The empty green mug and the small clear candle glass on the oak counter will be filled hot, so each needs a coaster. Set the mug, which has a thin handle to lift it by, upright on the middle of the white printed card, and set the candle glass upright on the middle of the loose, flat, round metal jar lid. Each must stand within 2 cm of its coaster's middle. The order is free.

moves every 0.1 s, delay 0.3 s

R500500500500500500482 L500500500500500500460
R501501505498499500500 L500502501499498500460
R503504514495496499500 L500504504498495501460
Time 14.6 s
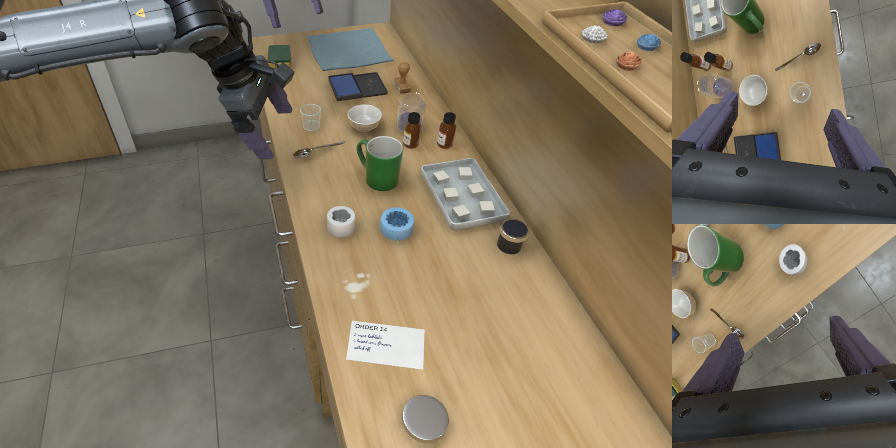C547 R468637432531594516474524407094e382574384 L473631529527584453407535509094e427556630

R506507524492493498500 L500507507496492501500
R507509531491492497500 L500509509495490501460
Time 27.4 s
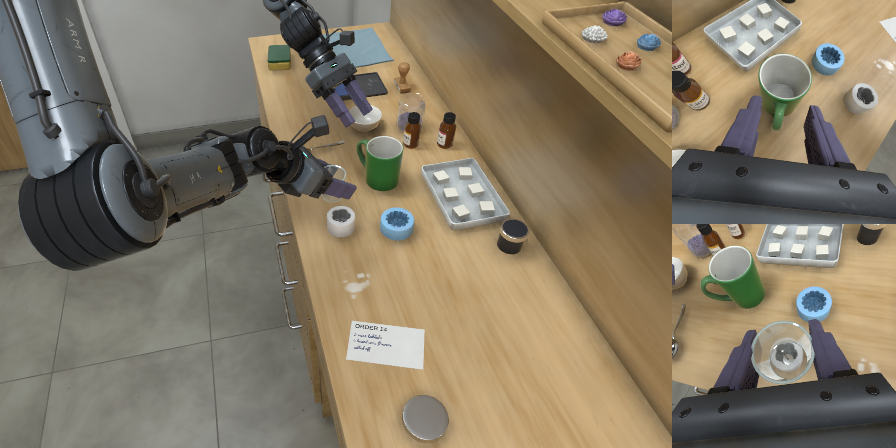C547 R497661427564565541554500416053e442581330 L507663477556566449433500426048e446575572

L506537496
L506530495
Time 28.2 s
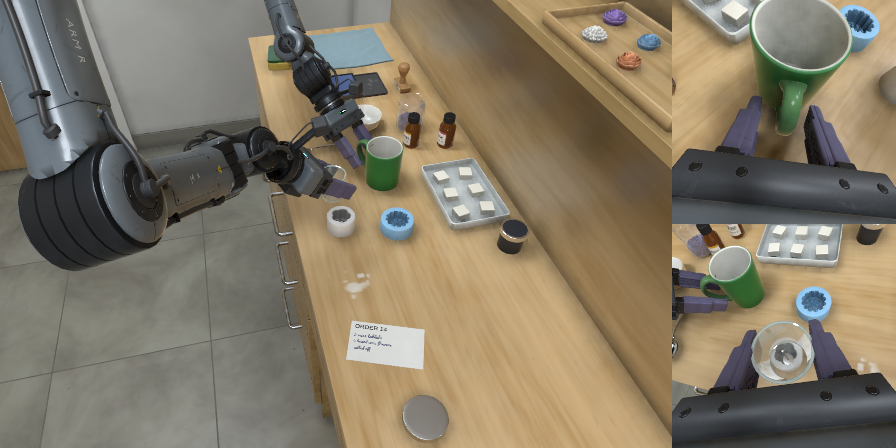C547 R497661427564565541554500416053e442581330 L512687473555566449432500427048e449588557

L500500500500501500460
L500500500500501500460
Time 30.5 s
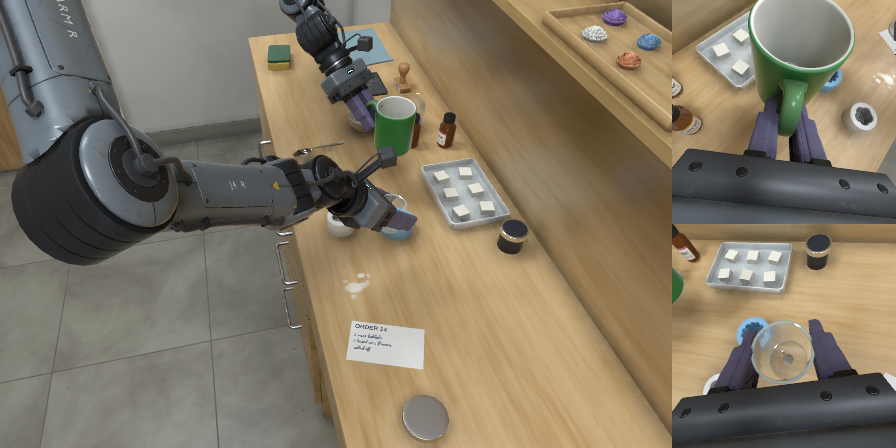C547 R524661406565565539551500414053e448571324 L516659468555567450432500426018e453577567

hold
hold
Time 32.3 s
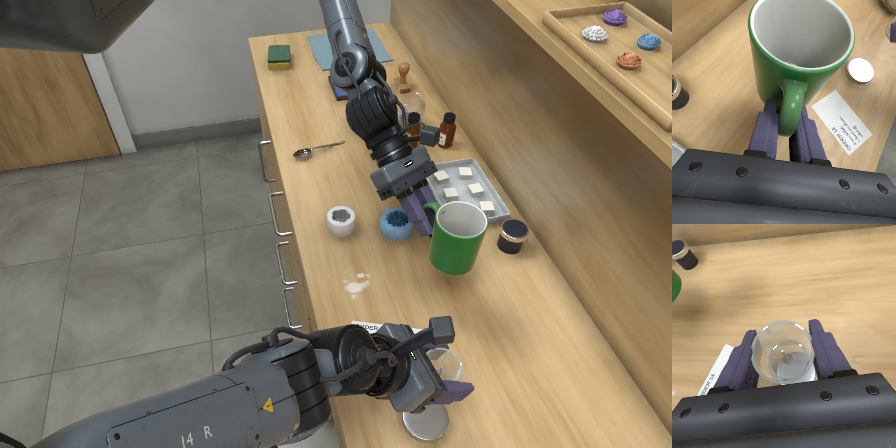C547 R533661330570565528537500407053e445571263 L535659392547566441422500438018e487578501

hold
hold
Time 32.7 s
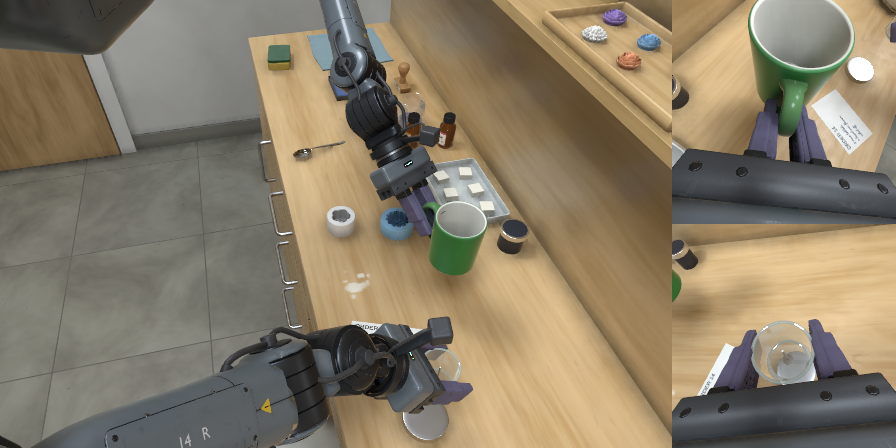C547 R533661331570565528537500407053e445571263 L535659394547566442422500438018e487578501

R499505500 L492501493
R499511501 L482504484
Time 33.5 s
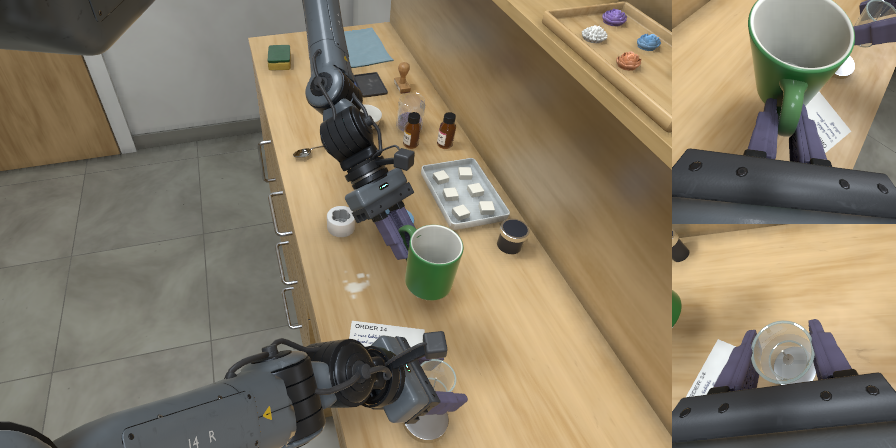C547 R533669331571565527536500407053e445575266 L522662382547566442422500438018e485584495

R500522500 L484536486
R500518500 L493535494
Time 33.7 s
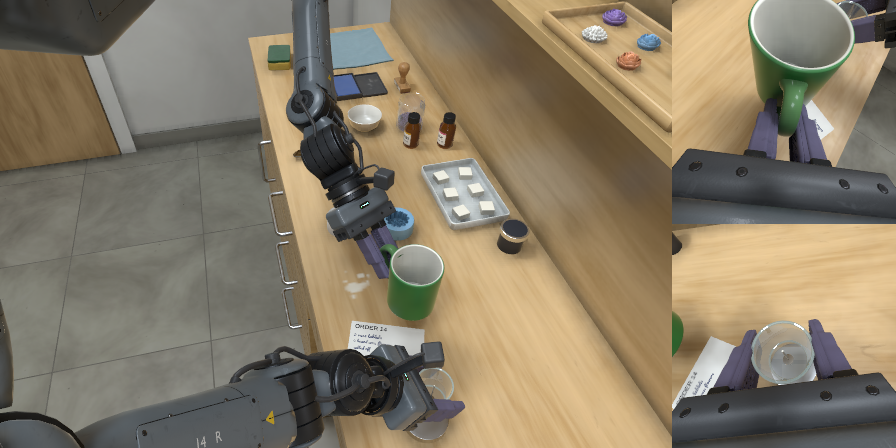C547 R533675331571565527536500407053e446578269 L515666375547566442422500438018e482589490

R500514500 L499528499500499500500
R500510500 L499521500
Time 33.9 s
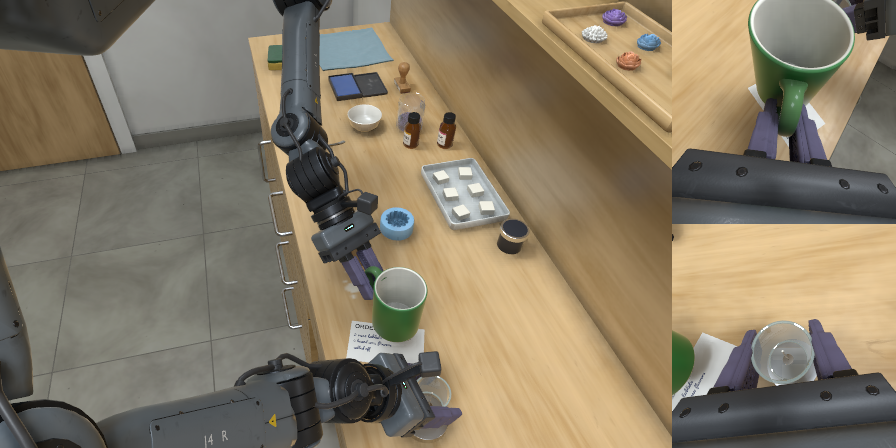C547 R533680331571565527535500406053e446581272 L510674371547566441422500438018e479594483

R500507499 L499513500
R500504500 L500507500
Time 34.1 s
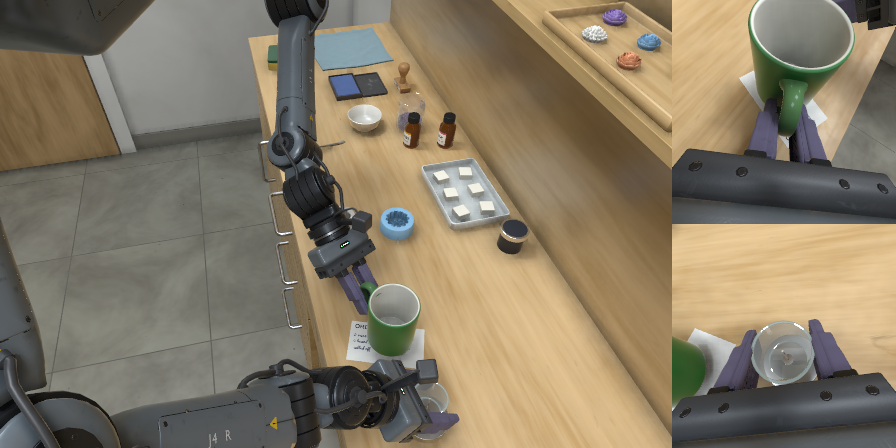C547 R532685332571565527535500406053e447584275 L509683370547566442422500437018e476598477

L501503501
R500501500
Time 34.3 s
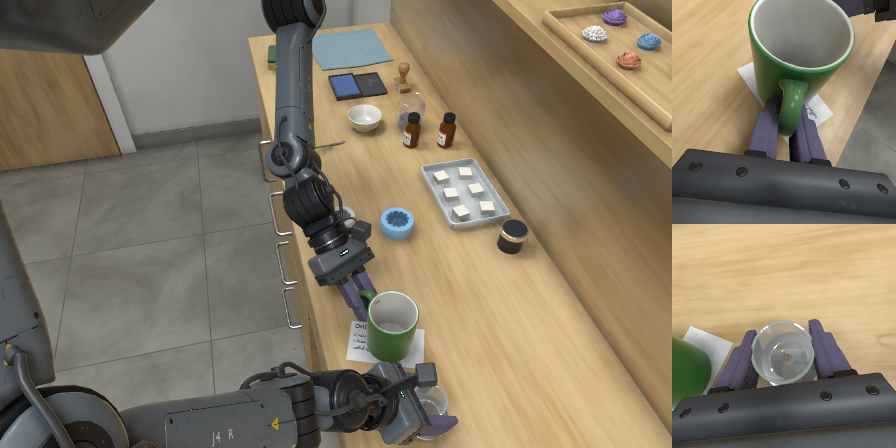C547 R532686331571565527535500406053e447585276 L509686370547567442422500437018e476599476

L500501501500500500500
hold
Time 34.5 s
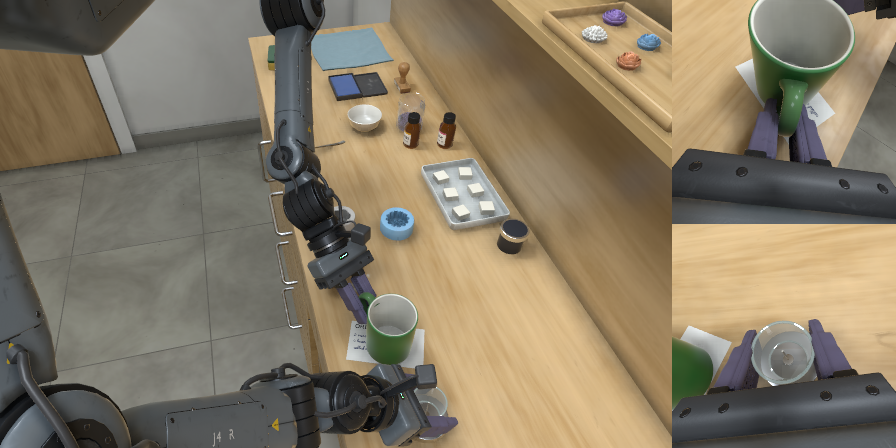C547 R532686331571565527535500406053e447585276 L509687370547566442422500437018e475599475

R500501500500500500523 L500501501501500500530
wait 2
L500501501500500500500
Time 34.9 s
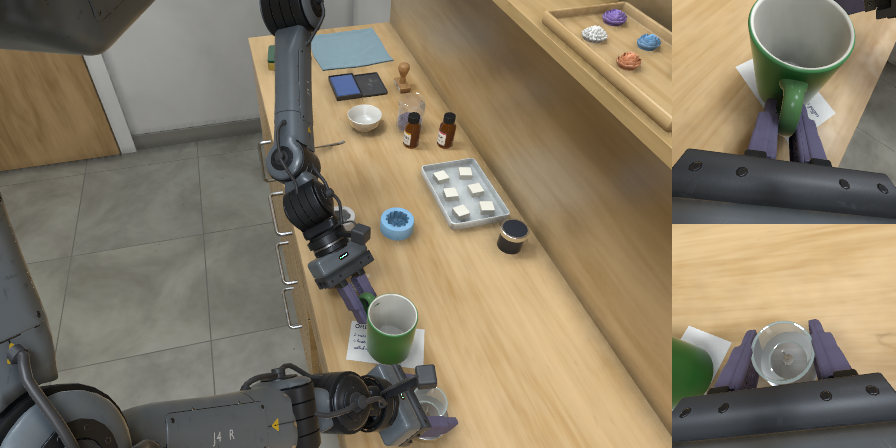C547 R532686331571565527535500406053e447585276 L509687370547566441422500437018e475599475

L500501500
hold
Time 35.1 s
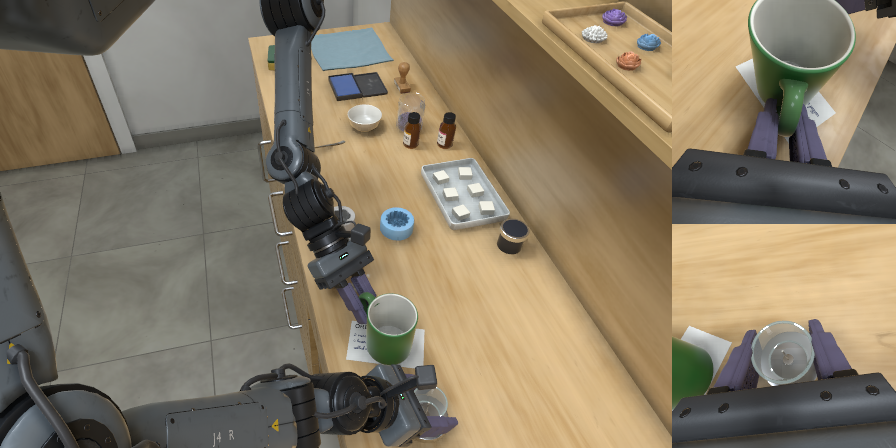C547 R532686331571565527535500406053e447585276 L509687370547566442422500437018e475599475

R499499499 L500499500
R493493497 L496493506
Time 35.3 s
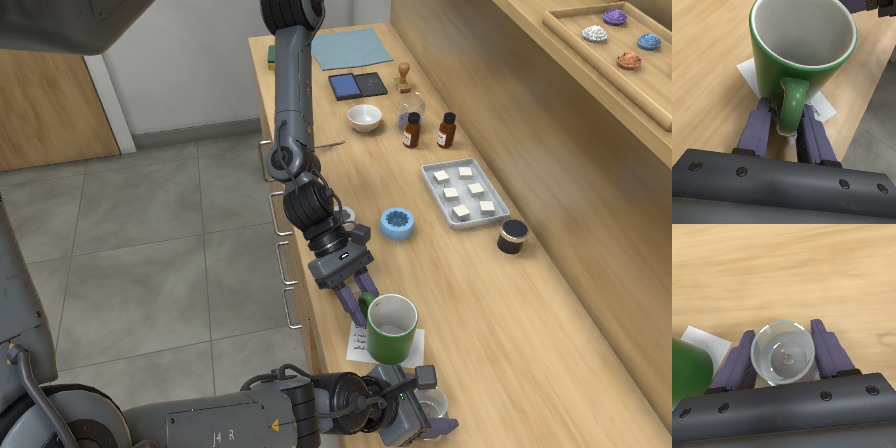C547 R532687331571565527535500406064e447585276 L509687370547566442422501437038e475599475

R486486495 L491486512
R480478493 L486477516
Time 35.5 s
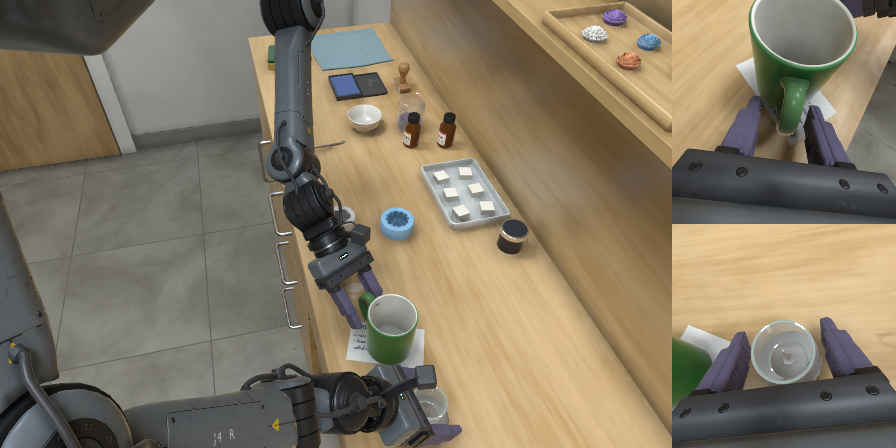C547 R532687331571565527535500406076e447585276 L509687370547566442422500437048e475599475

R478470492 L485469517
R480462492 L487462517
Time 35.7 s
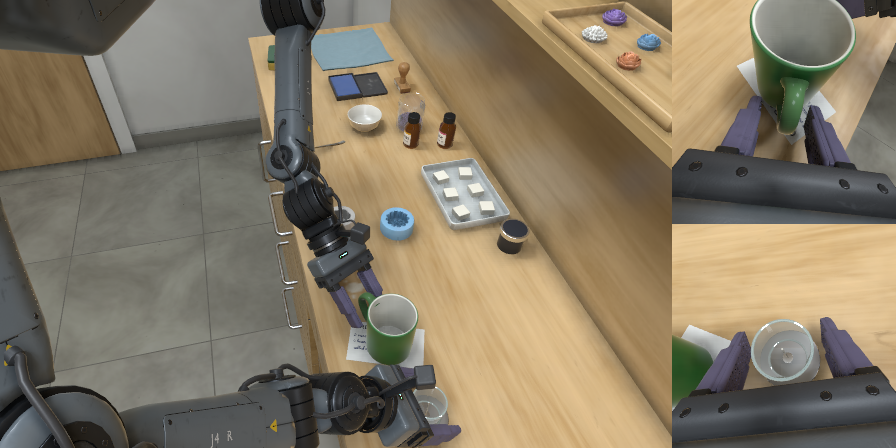C547 R531685330571565527535500406076e445583273 L508685372547566442422501437048e475598478

R483456493500500500500 L488457515
R487458495 L490458511
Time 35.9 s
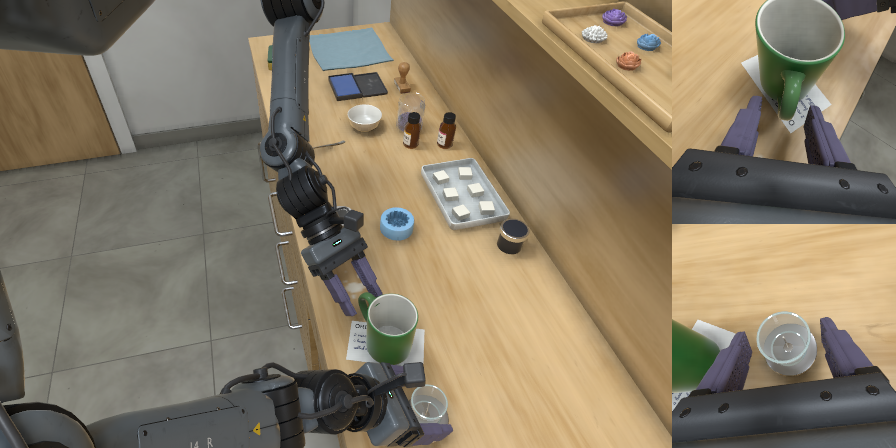C547 R526679329571565527535500406076e441578268 L504679376547566442422501437048e475596485

R490465496 L493465508
R494480498 L497479504
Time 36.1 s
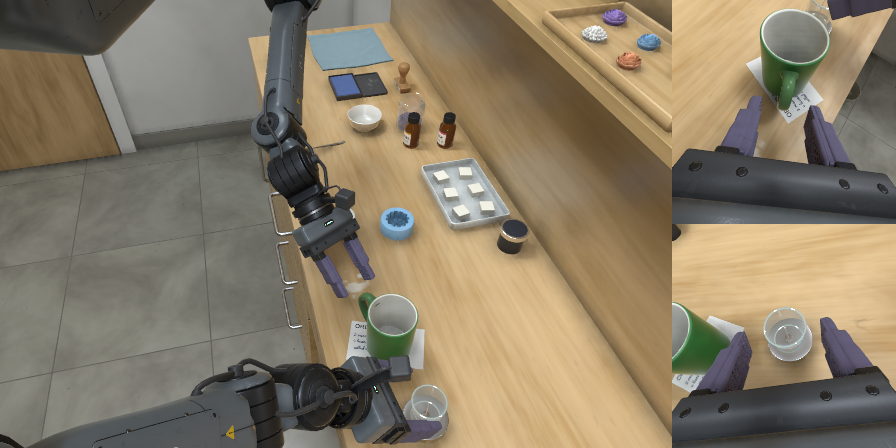C547 R521670327571565526535500406076e437572262 L501671379547566442422500437048e475592491

R498493500
hold
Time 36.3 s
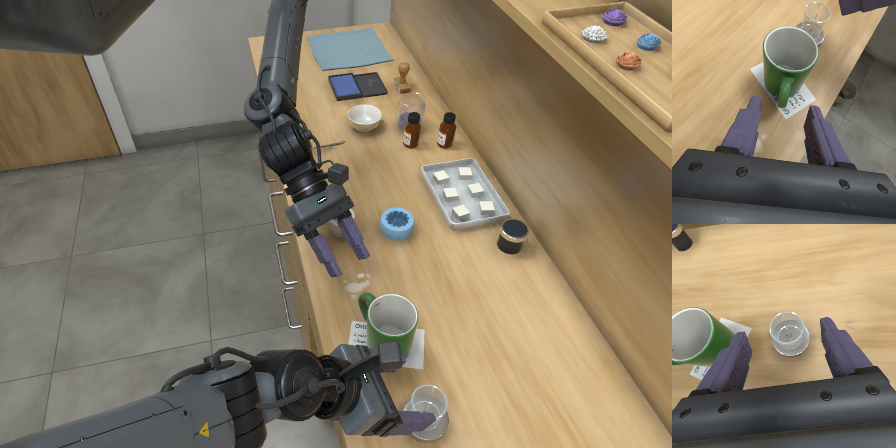C547 R518661326571565526535500406076e434567258 L499662381547566442422500437048e475590496

L500500500
hold
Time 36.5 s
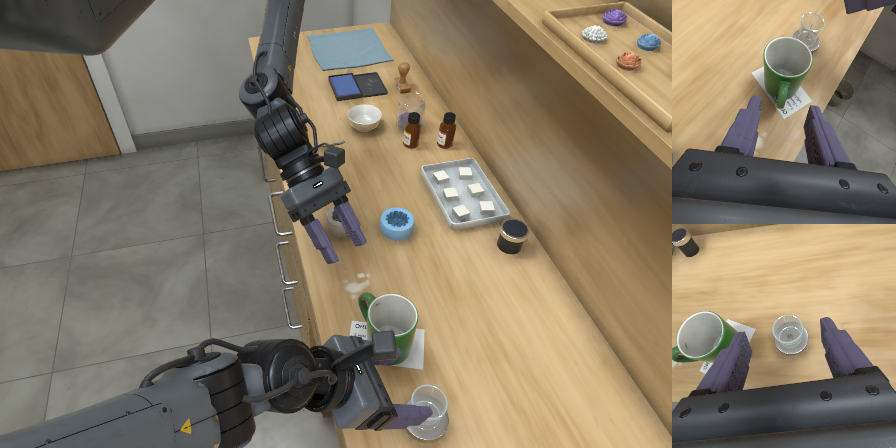C547 R517658326571565526535500406076e434566257 L499658382547566442422500437048e475589496

hold
hold
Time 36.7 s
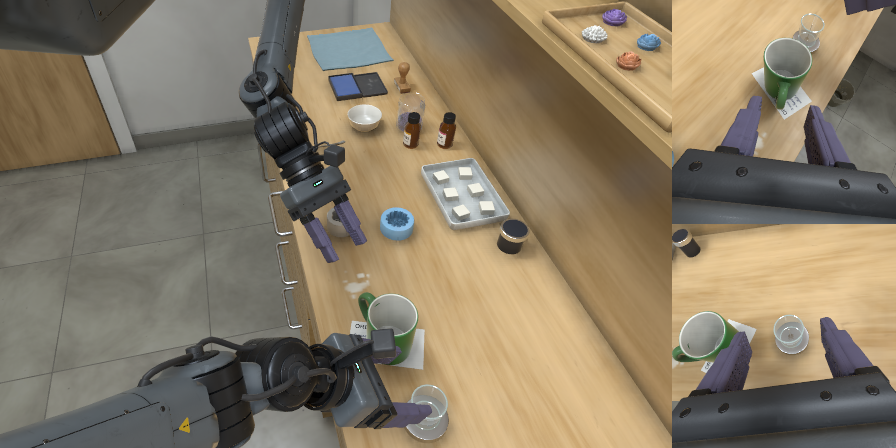C547 R517658326571565526535500406076e434566257 L499658382547566442422501437048e475589496

hold
hold
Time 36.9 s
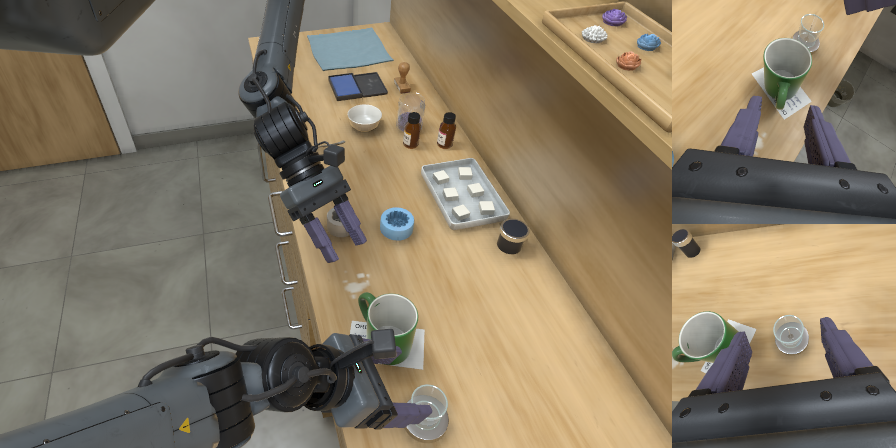C547 R517658326571565526535500406076e434566257 L499658382547566442422501437048e475589496

hold
hold
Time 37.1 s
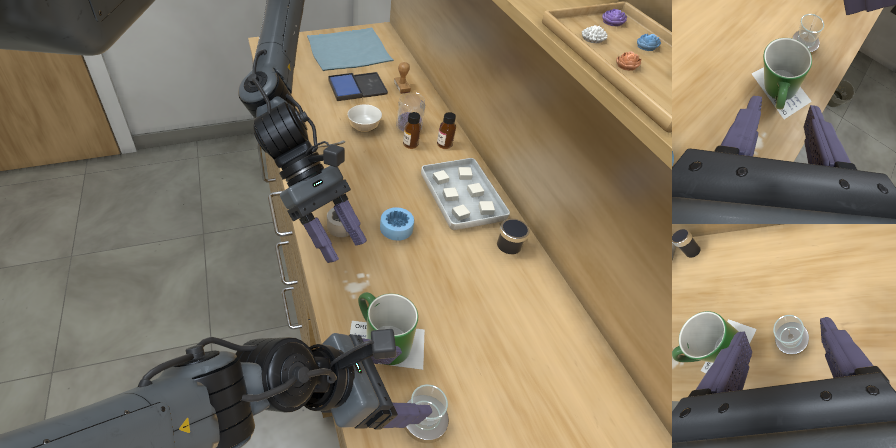C547 R517658326571565527535500406076e434566257 L499658382547566442422501437048e475589496

hold
hold
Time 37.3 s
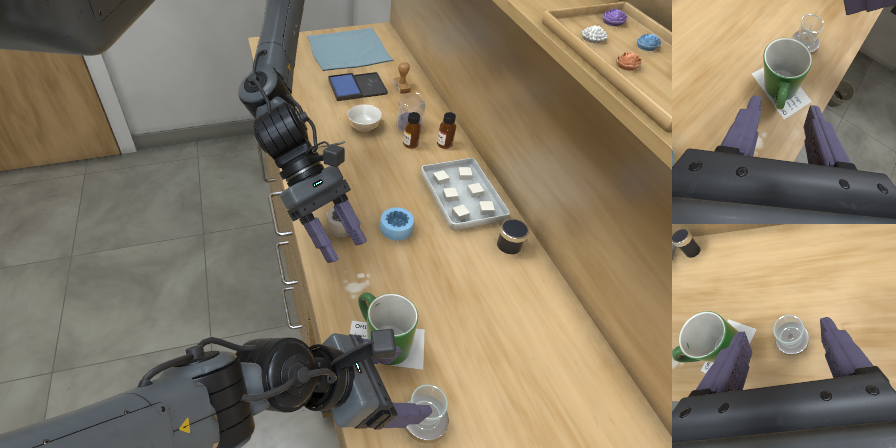C547 R517658326571565527535500406076e434566257 L499658382547566442422501437048e475589496

done
